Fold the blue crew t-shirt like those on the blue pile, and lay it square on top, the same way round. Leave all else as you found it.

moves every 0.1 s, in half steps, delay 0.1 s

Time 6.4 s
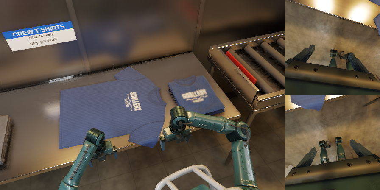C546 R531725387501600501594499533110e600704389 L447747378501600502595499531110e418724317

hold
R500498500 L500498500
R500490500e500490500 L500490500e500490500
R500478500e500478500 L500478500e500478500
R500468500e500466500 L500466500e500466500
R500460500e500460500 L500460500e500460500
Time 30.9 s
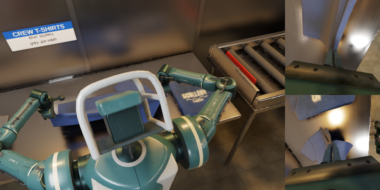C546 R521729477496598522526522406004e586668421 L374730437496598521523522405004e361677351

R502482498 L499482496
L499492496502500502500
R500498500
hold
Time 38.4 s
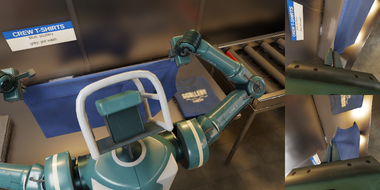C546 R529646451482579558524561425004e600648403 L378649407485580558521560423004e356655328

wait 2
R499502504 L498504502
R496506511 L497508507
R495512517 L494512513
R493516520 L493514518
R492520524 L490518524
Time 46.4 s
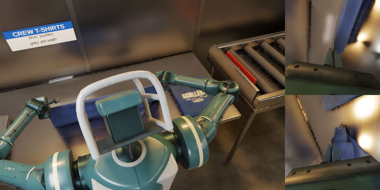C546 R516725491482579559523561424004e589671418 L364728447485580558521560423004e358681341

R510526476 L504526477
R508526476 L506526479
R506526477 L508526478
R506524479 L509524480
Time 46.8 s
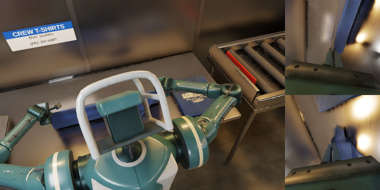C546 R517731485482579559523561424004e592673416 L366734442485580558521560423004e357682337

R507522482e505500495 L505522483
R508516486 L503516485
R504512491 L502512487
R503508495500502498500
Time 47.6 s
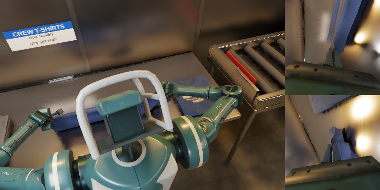C546 R519736482483579559523561424004e593674415 L367738438485580558521560423004e357683334

L500500500
R500500500
hold
hold
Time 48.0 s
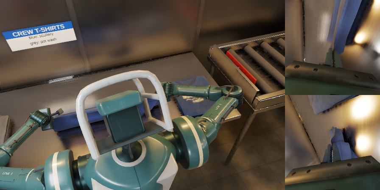C546 R518736482483579559523561424004e593674415 L367738438485580558521560423004e357683334

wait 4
R503500495 L500502498500502500500
R504502491 L499506496
R505506483500502500500 L501510494
R506508479500504500500 L502512491500502502500
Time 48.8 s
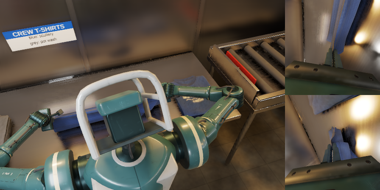C546 R519736480483579559523561424004e594674414 L367739437486580558520560422004e357683333

R507510474 L504514491
R509510474500504500500 L504514491500504500500
R511512473500504500500 L502514491
R511512472500504500500 L502516489500504500500
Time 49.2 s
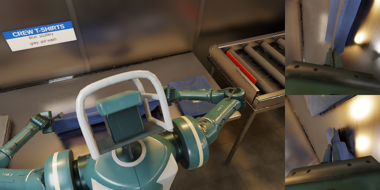C546 R521738475485579559520561423004e595675412 L368742436487580558518560422004e357684332

R511512472500504500500 L502518489500504500500
R509510472500504500500 L502518489
R509512472500504500500 L504518489500502500500
R509512472 L504516489500504500500
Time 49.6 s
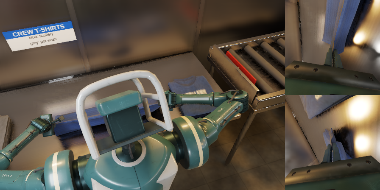C546 R522740469486579560518561423004e598676410 L369746433489580559516560421004e357684330

R509510472500504498500 L504514489
R507510474 L502512489500502500500
R507508480500502500500 L501510492500502502500
R506504487500502500500 L501506496500502502500
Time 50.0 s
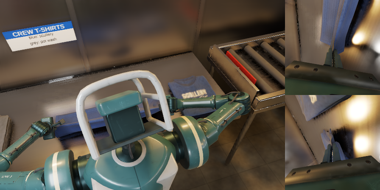C546 R524743463488579560517561423004e599677408 L370749431490580559515560421004e357685329

R503502493 L502504498
hold
hold
hold
hold
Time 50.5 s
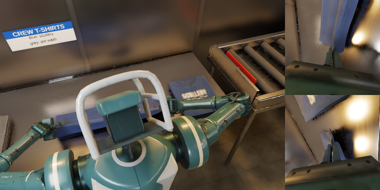C546 R524743462488579560516561422004e600677407 L370750431490580559514560421004e357685328

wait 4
R502502498 L500502498
R504506497 L501506496
R505512495 L502510491
R505516493 L502512489e497492494
R504520491500498500500 L503512485500498500500e499496492
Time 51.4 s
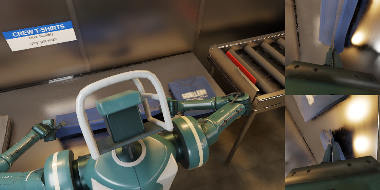C546 R525745461488579560516561422004e600677407 L371751430490580559514560421004e357685328

R502520491 L503512483e500502490
R504520491 L503516481e500502490
R504520491 L503516483
R504520491500498500500 L503516485
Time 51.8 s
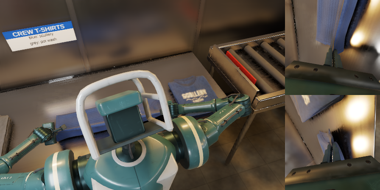C546 R525749459487579560517561423004e600678406 L371754426490580559515560421004e356685326

R504520491 L505518483500498500500
R504520491 L505518483
R506520491 L503516483
R504520491502498500500 L503516483500498500500
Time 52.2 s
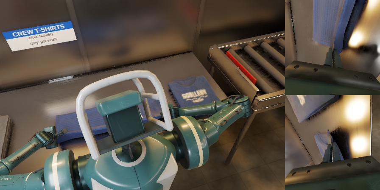C546 R526753457487579559518561423004e600680406 L373758423489580559515560421004e357686324

R502520491 L503518483
R499514492e502520491 L505516485502498502500
R501508496e509530480 L506514487
Re509522482 L504508491
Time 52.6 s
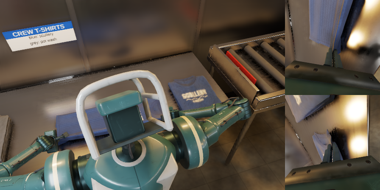C546 R526757456486579560518561423004e600682405 L374761419488580559516560422004e357686323

hold
hold
hold
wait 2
R502504500 L500502498500498500500
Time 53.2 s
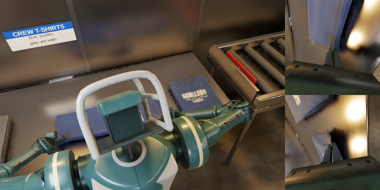C546 R527757456486579560518562423004e601685403 L374762419488580559516561422004e357687322

R504506499498500498500 L501504496498498500500
R504510497496498499500 L502508489496498501500
R503512495496498499500 L503510485496498499500
R505514493495498497500 L505512485496498499500
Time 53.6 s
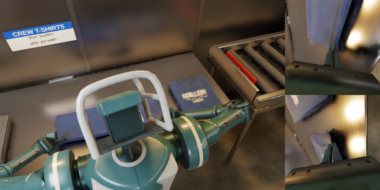C546 R527759455486580558519560422004e601685403 L374763417488581558517559421004e357687322

R503516493493500497500 L506514487496498499500
R503516493493500497500 L505514485494498499500
R503518493493498497500 L505514483494496499500
R503516493494498499500 L505514485494496499500
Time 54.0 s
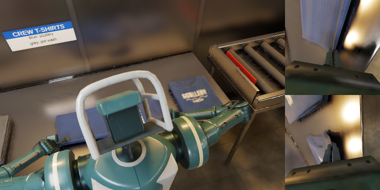C546 R528762454487583554521556420004e601686403 L376766414488583554519556419004e357687322

R503518493494498499500 L506514487494498499500
R503518493493498497500 L506512487494498499500
R502518491493500497500 L506514487494498499500
R501516492493500497500 L506514489494500499500
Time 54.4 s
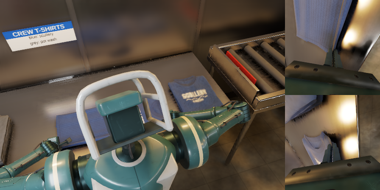C546 R528766452487586550523552418004e600687404 L377769411488585550521552417004e357688322

R499516494493500497500 L504512491493500497500
R499512496494500499500 L505508495
R499508496 L504506497496500499500
R499504496
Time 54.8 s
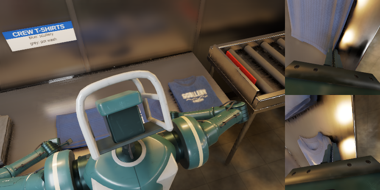C546 R528769451488588546523548415004e599688404 L378771409489587547522548415004e357689322

hold
hold
hold
R500500500500500500506 L500500500500500500514
L500498500500500500506
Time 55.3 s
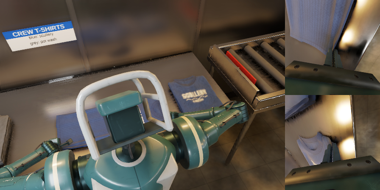C546 R528769451488588546523548415004e599688404 L378771409489588546522548415004e357689323

R500498500500500500513 L500498498500500500512
L500496500
R498496500500500500508 L498496500500500500511
R498496500 L498494500
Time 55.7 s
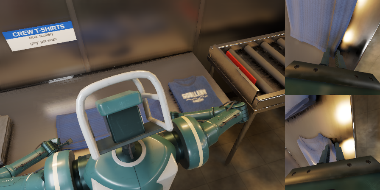C546 R528769451488588546523548415022e599688404 L378771409489588546522548415022e357689322

R498494498500500500504 L500494500500500500504
R499490496 L504490497
R501486494500500500504 L503486495500500500504
R503480493 L502480491
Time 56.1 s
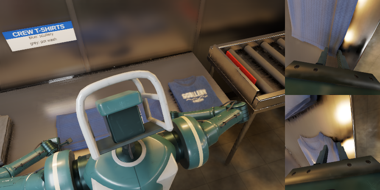C546 R528768450488588546523548415034e599688404 L378769409489588546522548415033e357688322

R504474491500500500504 L504476489500500500504
R504468489 L504470489
R502466489500498500504 L502466489500500500504
R502468489 L502466489
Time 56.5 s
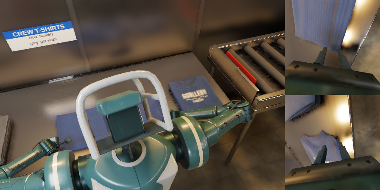C546 R528762448488588546524548415042e602685403 L379763407489588546522548415041e356685319

R504470491 L502468489
R503480493 L503480493
hold
hold
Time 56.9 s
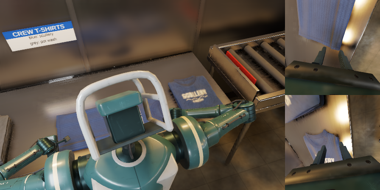C546 R529756446488588546524548416042e604682401 L379758405489588546522548415042e356682316

R500500502
R500500500500502500500 L502500502500500500504
R493494497498506500500 L505496507498504500500
R484490493494508501505 L510490512494508503500
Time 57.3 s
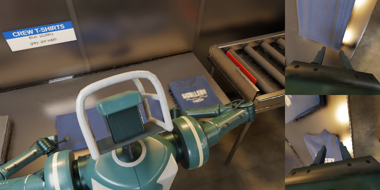C546 R529756447488588546523548415042e604682401 L380758405489588546522547415046e356682316

R473484489490512502500 L516484521492512503500
R467482484489518504503 L522480529491518504500
R458478481487522505500 L524476532487522505500
R456476480487524505500 L529476533485524505500
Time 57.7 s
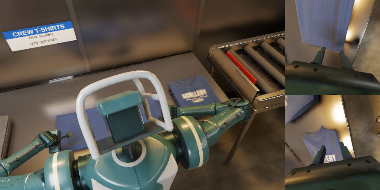C546 R523753444491591541513542410045e601684404 L383755410491590542511542410046e356683321

R455474478485524505500 L529476535487524506500
R455474478485524505503e458506538 L527476534487524506505e506498556
R455474476485524505500 L527476534487524505500
R453478476485526505504 L529478535485524505500
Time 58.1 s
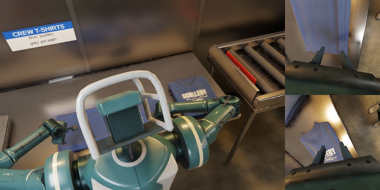C546 R514747439494595532495532405048e593687412 L389749417494594533493533406051e357684332

R454482480485526505500 L532480533485524505500
R452482482485524505500 L534480532487524506500
R454482482485524505500 L532482533487524506500
R452482482487524505500 L531482535487524505504
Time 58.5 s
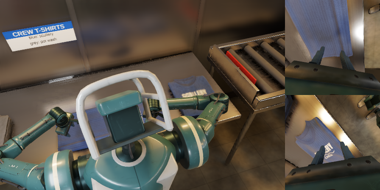C546 R504743435496597522476520405049e583689419 L396745424495597524475522406051e360684345

R452484482487524505500 L531484535487524505500
R450486483487524505503 L531484535487524506500
R450486483488526502500 L533486535489526504500
R450486483492528501500 L533490535492528501500
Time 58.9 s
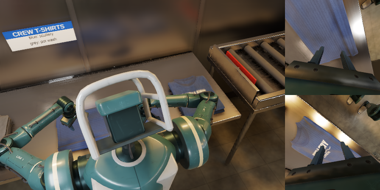C546 R494740431496599513458510410053e572692424 L403741432495599515457511410055e365683358

R450488483496528501500 L535492536494528501500
R452488482496528501500 L537490538496528501500
R454488484496528501500 L537488536496528501500
R452490484494528501503e445502512 L537486536494528501504
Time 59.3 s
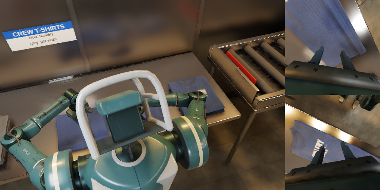C546 R484738428498600509440506420052e560694428 L411739440497599511439507421055e371683368

R450492483494528501500e446490514 L537486536494528501500e534486542
R452492484496528501500e443482512 L537488536494528499500
R450490483496530501500e443486509 L537492536496530501500
R448492481496528501500e444488506 L537494536496530501500
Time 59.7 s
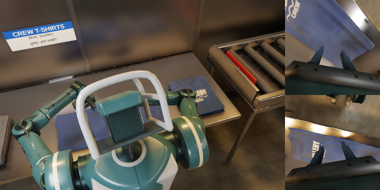C546 R474736424499600506425504434055e548693431 L419737447499600507424504435058e379680377

R448494481496528501500e443494502 L537496536494528501500
R448494483496528501503e447498500 L539496536494528501500
R448496481494528501500e449492499 L539496537494528501500
R449496479494528501500e449482499 L538494540496528501500
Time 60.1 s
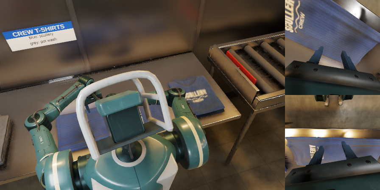C546 R463735420500600503413502452058e536691431 L427736455499600503412501453059e389679385

R454498480496526501500e455488496 L533496535496526501504
R458498483498524502500 L532498529496522501500
R467498488498518502500 L526500522496518501500
R476498492498512500504 L519500517498514500497
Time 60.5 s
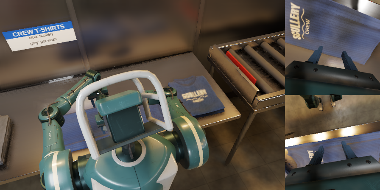C546 R454734416500600500405500469058e525689430 L434735462499600499405499470063e401678392

R487498494498506500500 L510500508
R496500499500502500497 L503500504
hold
R502500500500500500500
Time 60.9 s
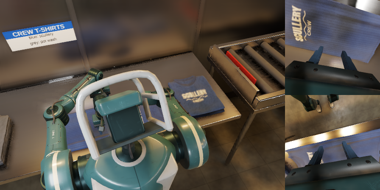C546 R452734415500600500404500473060e522690430 L436735463499600499403498474060e406677394

hold
R500500500
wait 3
B504498500
B515492500
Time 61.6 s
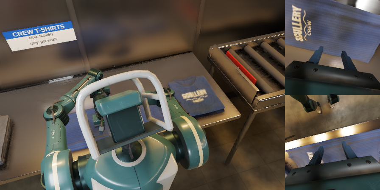C546 R452734415500600500404500473060e522690430 L436735463499600499403498474060e406677394

B529485500
B539480499
B541479499
B535482499
